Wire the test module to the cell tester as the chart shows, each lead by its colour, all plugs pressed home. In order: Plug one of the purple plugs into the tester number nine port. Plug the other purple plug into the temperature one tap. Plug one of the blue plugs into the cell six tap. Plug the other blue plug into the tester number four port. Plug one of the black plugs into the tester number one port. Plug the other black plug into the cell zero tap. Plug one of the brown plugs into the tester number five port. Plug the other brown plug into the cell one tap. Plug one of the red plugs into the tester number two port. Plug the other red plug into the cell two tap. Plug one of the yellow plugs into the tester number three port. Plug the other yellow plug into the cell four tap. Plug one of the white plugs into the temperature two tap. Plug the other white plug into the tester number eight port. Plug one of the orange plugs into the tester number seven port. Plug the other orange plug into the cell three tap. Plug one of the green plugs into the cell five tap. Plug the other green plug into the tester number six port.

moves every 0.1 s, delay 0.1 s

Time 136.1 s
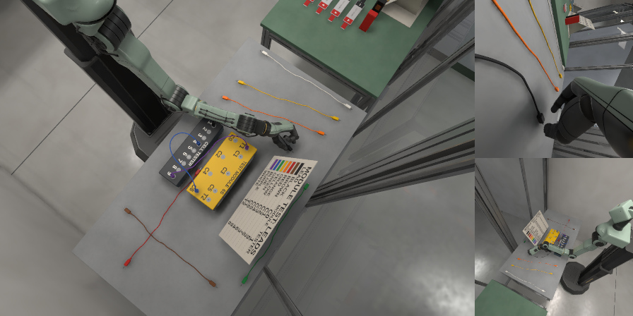C578 R559812334547570446578496563015t519532648i521580650m508552589r486548580e434788378

R500516500
R499513501
R499507501
hold
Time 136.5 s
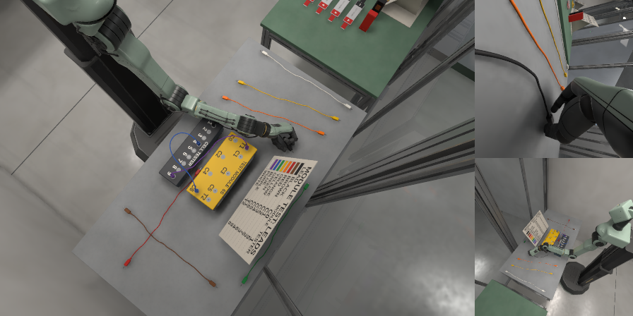C578 R559819335546570446579496562015t519532648i521580650m508552589r486548580e433788379

R500501500
hold
Rt501501501i500497500
Rt501504501i500494500
Rt501505500i500494500
Rt501506500i500494500
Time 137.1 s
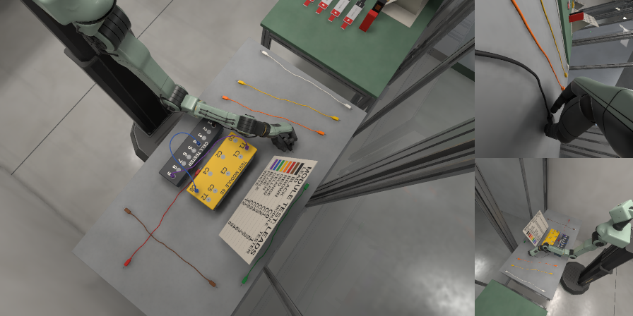C578 R559819335546570446579497562013t518533649i521578650m508552589r486548580e433788379

Rt502506500i501494500
Rt501505500i501493500
Rt501506500i501493500
Rt501506499i501492499
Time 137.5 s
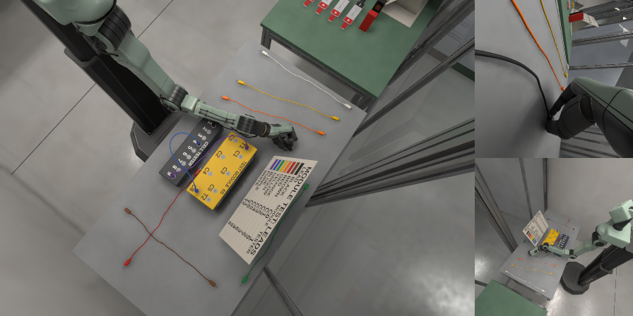C578 R559819335546570446579496562004t519539649i521572651m508552589r486548580e433788379

Rt501507498i502490497
Rt502520493i504478491m500500497r500500497
Rt504533486i507466483m500499496r500500496
Rt505536484i507464481
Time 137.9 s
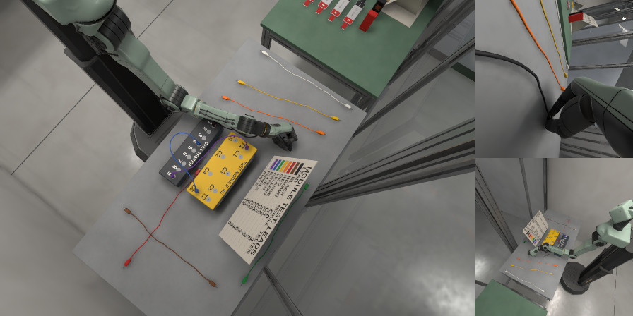C578 R559819335546570446579496562000t519541649i521569651m508552589r486548579e433788379

Rt505536484i507463482m500500496r500500497
Rt506536484m500500496r500500497
Ri507464481m500500496r500500497
Rt508535484i507463481m500500496r500501497
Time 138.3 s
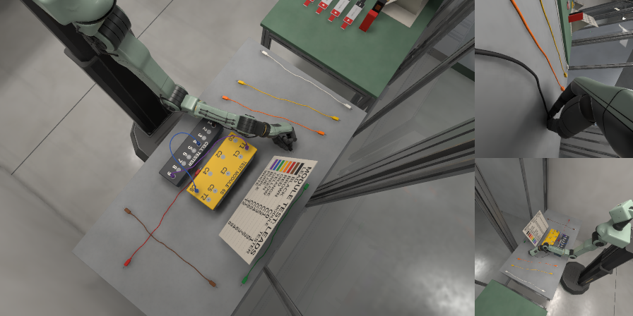C578 R559819335546570446579496562000t517543648i522568651m508552583r487548574e433788379

Rm500500496r500501497
R500500499500501500500
R499493500501501500500i507464481m500501497r500501497
R498483501502501500500t508533486i506466483r500501497
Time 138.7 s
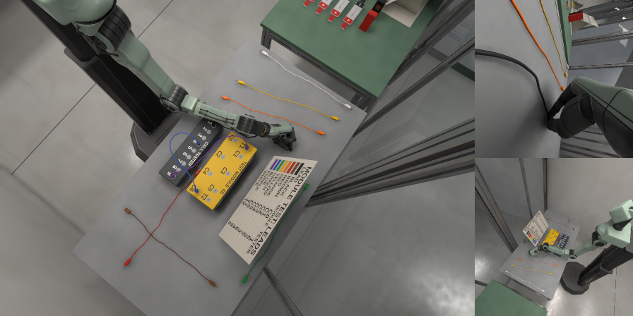C578 R559819335546570445579496561000t517543648i522568651m508552579r487549571e433788379

R495476501507504500500t508526490i505473488m500501497r500501497
R493475501512507499500t507519494i503480492r500501498
R491475502514508499500m500501498r500502499
R489475502515509499500t506523492i504477490
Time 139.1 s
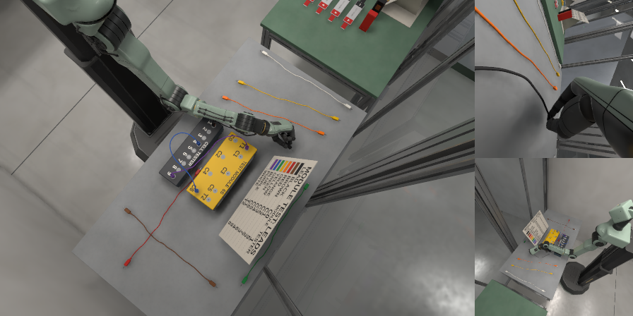C578 R557810335543575451582489556000t518542649i522568651m508553576r486551567e433788378

R488474501515509499500t505520493i503480492m500501500
R487475502515509499500t505524492i504477491
R487474501515509499500t505527490i505474489
R486475501515509500500t506530488i506470487
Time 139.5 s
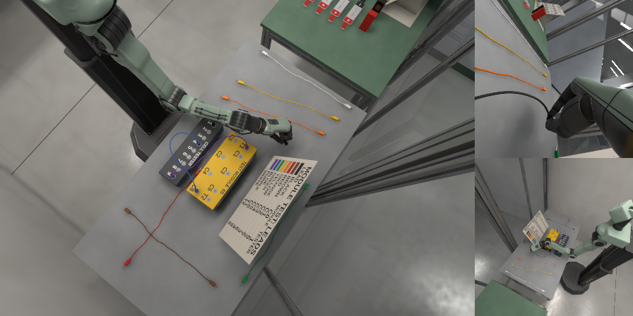C578 R550797337538586465589475538000t519542649i521568651m508554575r486552567e432788377

R485475501516509500500t506533486i507467484
R484475500516510499500t507536484i508464482
R484474499515510499500
R483475500515509500500
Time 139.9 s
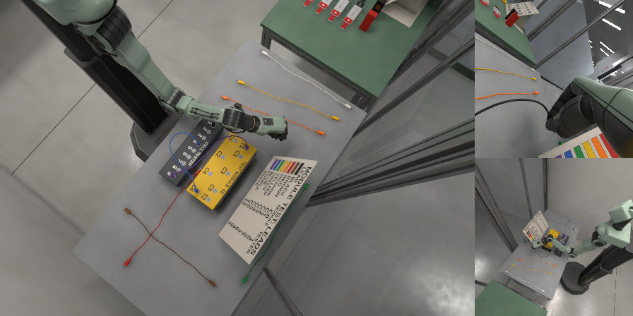C578 R544788338536591480593468520000t519542649i522568651m508554575r486552567e432788375

R482475499515509500500
R481475498515509500500
R480475498515509500500
R479476498515509499500
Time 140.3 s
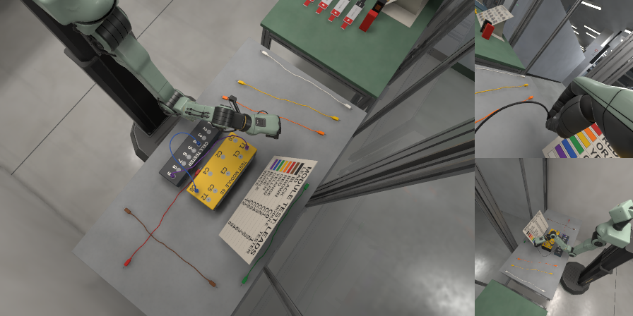C578 R536776338535594496594465499000t519542649i522568651m508554575r486552567e432787372

R478476497515510499500
R477476497515510500500
R475477497515509500500
R473479496515509500500
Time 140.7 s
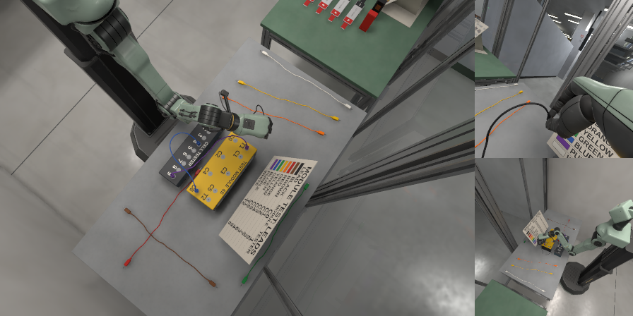C578 R526766338537592512591467476000t519542649i522568651m508554575r486552567e431787369

R471481494515509500500
R469485493515509500500
R466493493515510500500
R466504493515510500500
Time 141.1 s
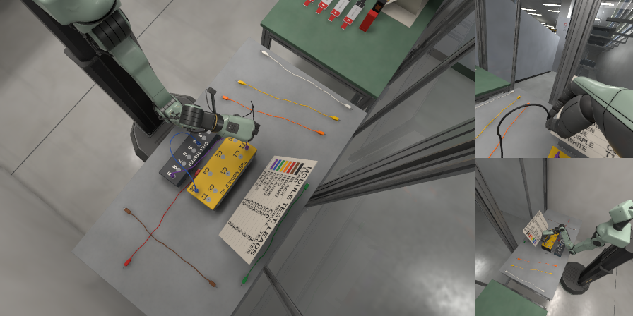C578 R513757336540587528586474457000t519542649i522568651m508554575r486552567e428787365

R471518493515510500500
R476530494515510501500
R483537496515510501500t507533486i507467484
R489540497514510500500t506526490i505473488
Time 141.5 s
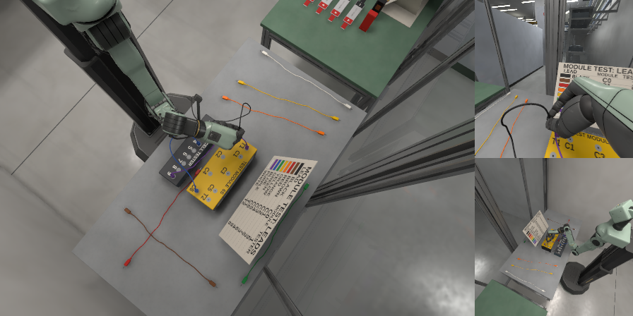C578 R500765334547578542576488437000t519542649i522568651m508554575r486552567e413792374

R493539498511509500500t505519493i504480492m500501499r500500499
R495536499508507500500
R498528499505504500500t504523492i503477491m500500501
R499518500t502527490i503472488m500499501r500500501
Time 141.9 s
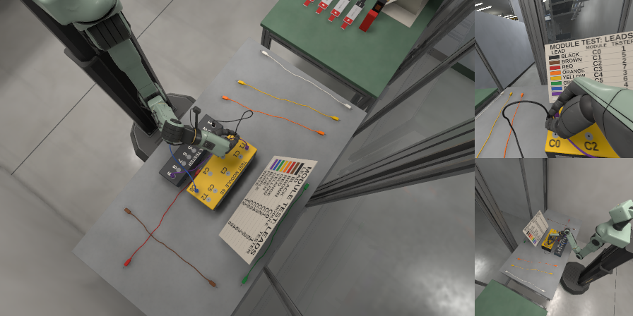C578 R497782333552571548568499427001t520541649i524568651m508555574r486552566e406794385

R500509500t503531488i504469486
R500503500t503524492i504475490
Rt503518495i502481493m500500499
hold
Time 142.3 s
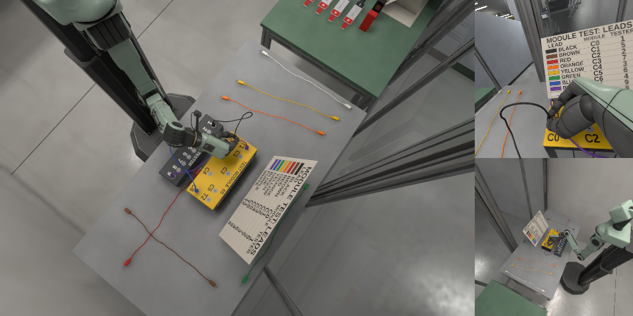C578 R497785333552570548568500427000t517542649i522568651m508554575r486552567e405794386

Rt504519494m500500501
Rm500500501
hold
hold
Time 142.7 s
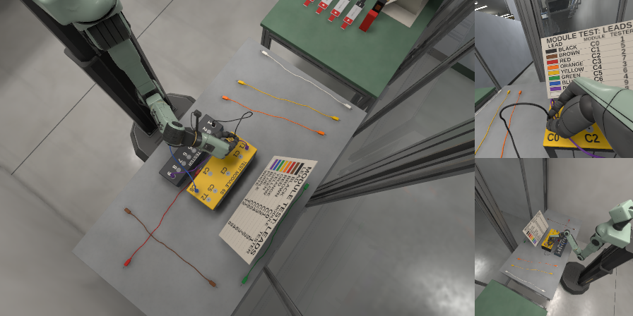C578 R497785333552570548568500427000t517542649i522568651m508554576r486552567e405794386

R500503501499500502500
R499505502498500503500
hold
hold
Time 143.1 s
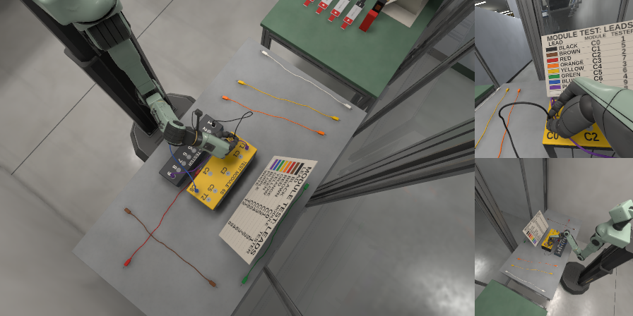C578 R497786334550573547568500427000t517542649i522568651m508554576r486552567e405794387

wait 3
R500501500
R500502500500500499500
R500502500
R500502500
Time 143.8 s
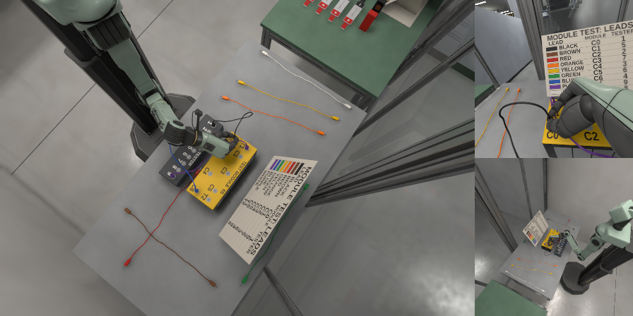C578 R497787334551572547568500427000t517542649i522568651m508554576r486552567e404794387

R500504500
R500505500
R501505499
R501504498
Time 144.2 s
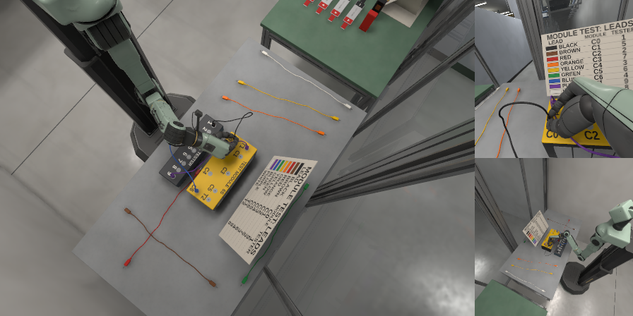C578 R497788333551572547568499427000t517542649i522568651m508554576r486552567e404794388

R501503499
Rt504523493i503477491
Rt505526491i504473489
Rt505530489i505470487
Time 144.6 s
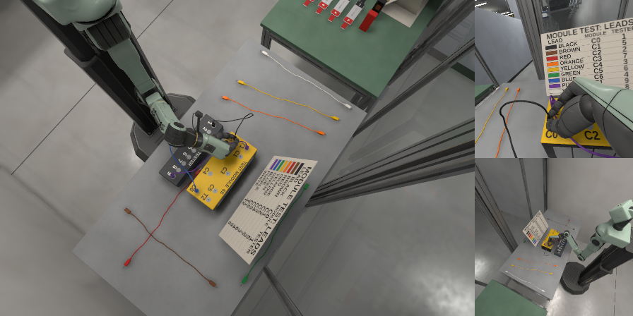C578 R497789333551572547568499427000t517542649i522568651m508554576r486552567e404794388

R500503500t506535485i507465483r500499500
R500506500t507538483i508462480
R501509500i507462480
R501509500
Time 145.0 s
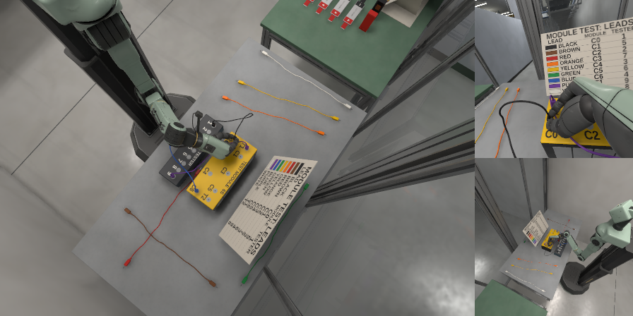C578 R497790333551572547568499427000t517542649i522567651m508554576r486552567e404794388

hold
hold
R502509500
R503512500
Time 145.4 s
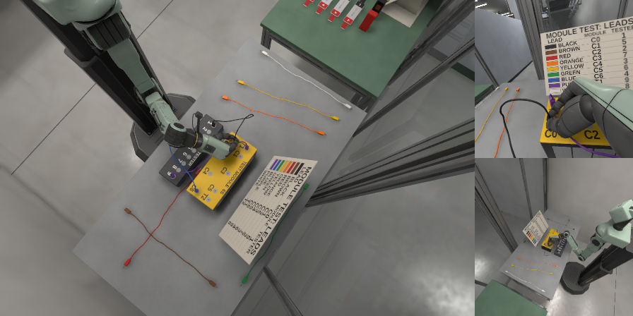C578 R497790333552572547568499427000t518542649i522567651m508554576r486551567e403794389

R502514501
R502514501
hold
R502511502
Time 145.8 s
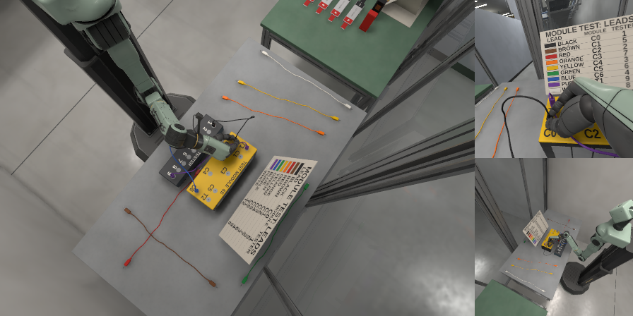C578 R497792332552572547568498427000t520542649i522568651m508554576r486551567e403794389

hold
hold
R502507502
R501504501
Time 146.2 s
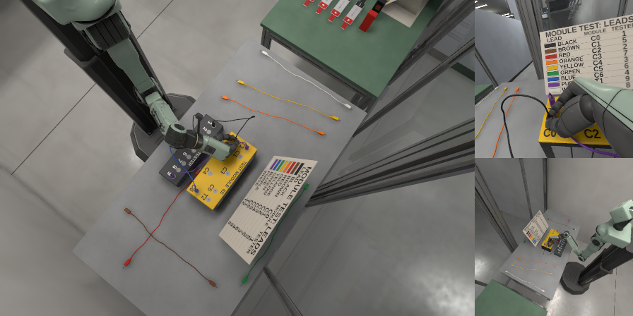C578 R497792332552572547568498427000t520542649i522568651m508554576r486551567e403795389

R500500501
R500497501
hold
R499498500
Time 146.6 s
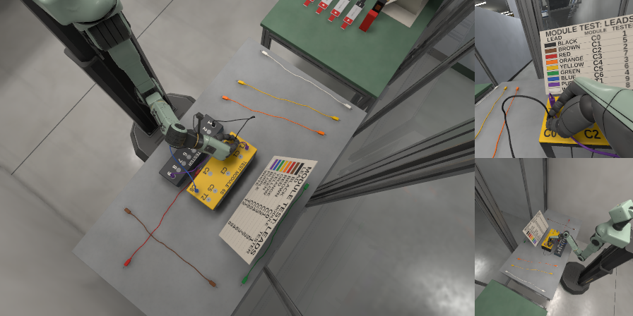C578 R497792332551572547568500427000t518542649i522568651m508554576r486551567e403795388

hold
hold
hold
R500501500t506534486i507465483m500500501r500500501
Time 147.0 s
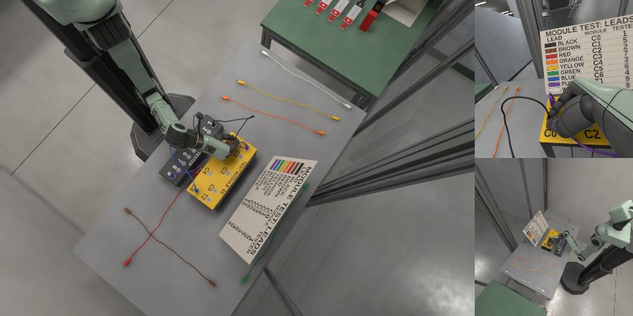C578 R497791333551572547568500427000t518542649i522568651m508554576r486551567e403795389

R500503500t504518493i503482492m500500502r500498505
Rt502499499i500503498m500499507r500497508
R499502499t502492500i499510499m500499508r500499507
R497496497t501492500i498510499r500499507
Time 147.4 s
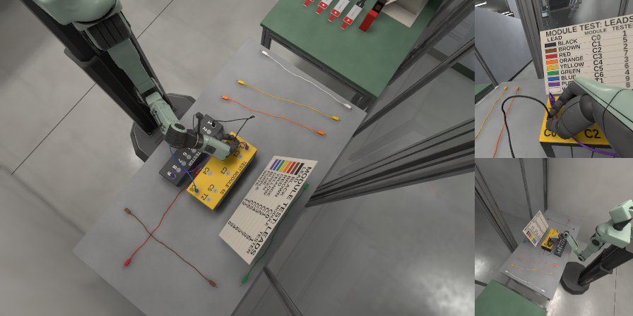C578 R497792332551572547568499427004t519540648i522572650m508553582r487549574e403795389

R495490495t500493500i498509500r500499505
R492485493t500498500i499506500m500500503
R492483493
R494485494m499500503
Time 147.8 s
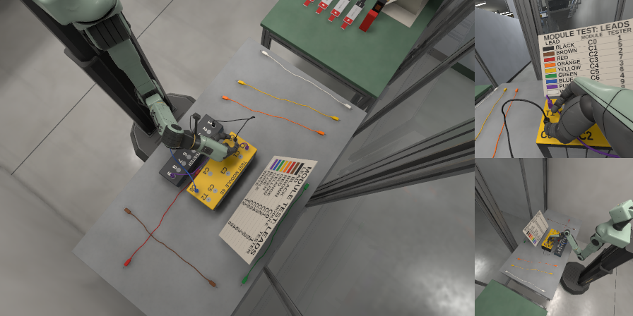C578 R495787330551572547568499427014t519534648i520580650m508553586r487548579e404794387

R495490496m499500502
R497495498i500498500m500500502
R499498499i500497500
hold
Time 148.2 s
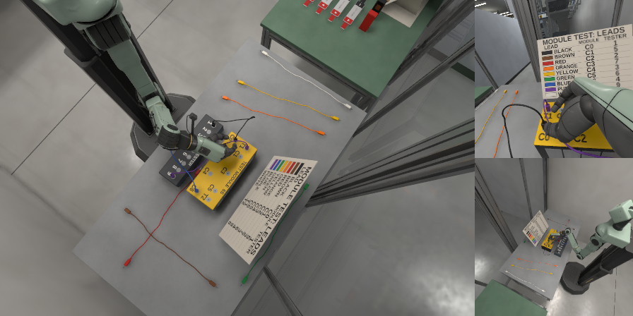C578 R493783328551572547568499427013t520534648i520580650m508553589r487548579e406794383

Ri500498500m500500501
hold
R500499500t500497500i500502500
R496494498
R490487495500501501500t500498500
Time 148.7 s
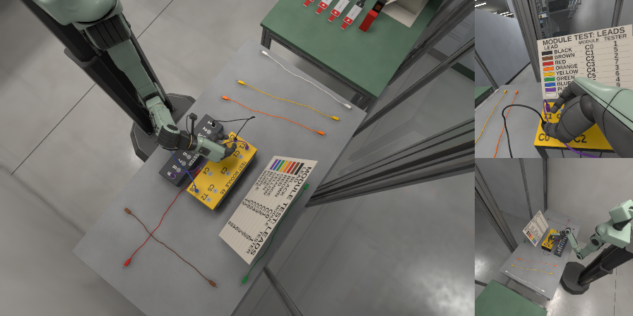C578 R493783328551572547568500427014t519533648i520579650m508553590r487548579e406794383

R479484489499502502500
R468484483497503502500
R461487479496504503500
R457490477496505504500
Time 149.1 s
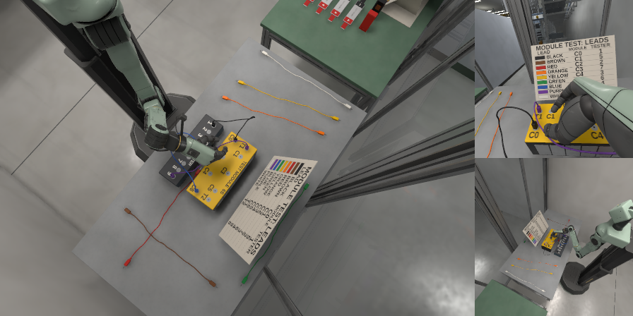C578 R482776322551575542565499424016t519531648i521580650m508553590r487548579e406794379

R455493477495507505500
R455496476494508506500
R456499476494509508500
R456501476494510508500
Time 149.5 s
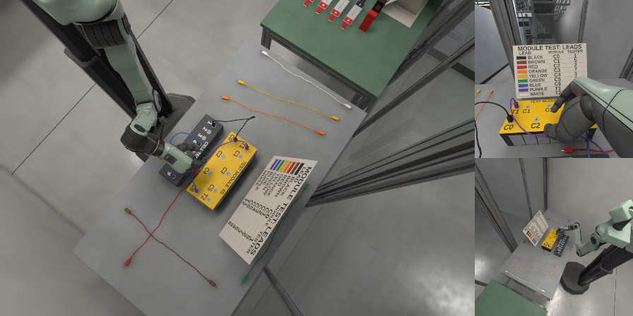C578 R462773311550581530556496417016t519531648i521580650m508553590r487548579e404793375

R456503477494512509500
R457505477495514510500
R459507477495514510500
R461508478495514511500
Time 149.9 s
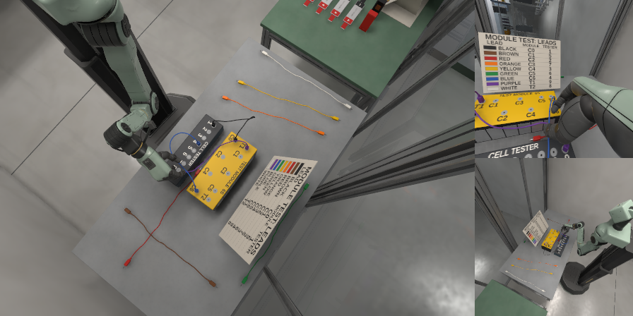C578 R440776298542590512537495407016t519531648i521580650m508553590r487548579e400793374

R464509479496515511500
R466510480497516511500
R469510481499515512500
R471510481499515512500
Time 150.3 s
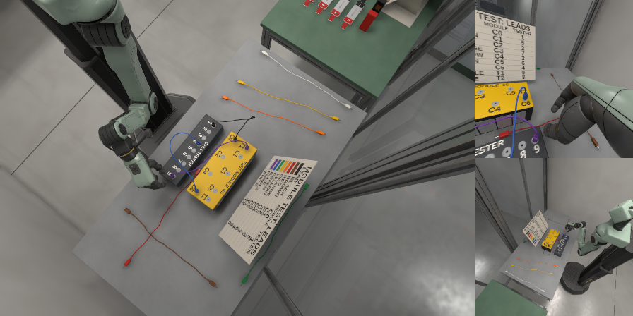C578 R426779290531595501518495402016t519531648i521580650m508553590r487548579e400793374

R473511482500515512500
R475511483501515513500
R477511483501514513500
R478511483502514513500
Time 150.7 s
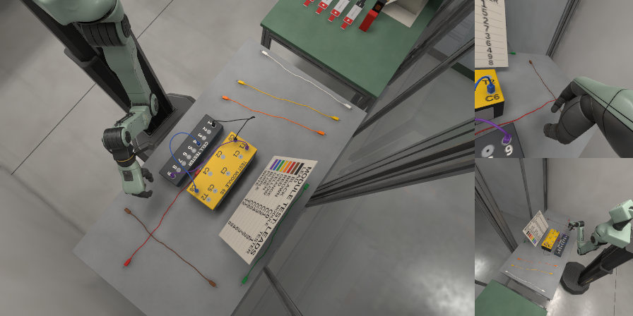C578 R412785281511599497494498400016t519531648i521580650m508553590r487548579e401792371

R479512484503514513500
R481512484504513514500
R482511484504512514500
R484511485505511514500
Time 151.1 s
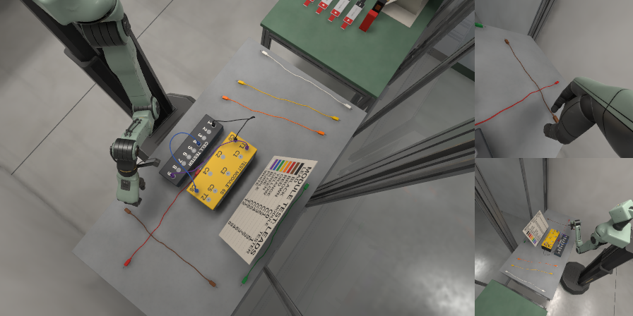C578 R402790274492600503474500403016t519531648i521580650m508553590r487548579e403791365

R485512486505511514500
R485512486505511515500
R486512486506510515500
R488512486507509515500
